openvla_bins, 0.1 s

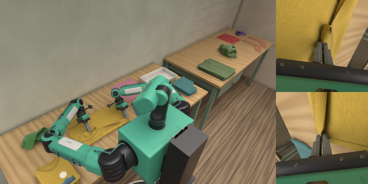R -90 195 1548, 38 91 16, -59 10 80, 4. L -349 272 1424, 38 91 17, 59 -10 -80, 3. Base. Camera 1946, 6 -78 -62

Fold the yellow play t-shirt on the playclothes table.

127 126 129 128 128 128 64 126 126 129 128 128 128 65 128 128 128
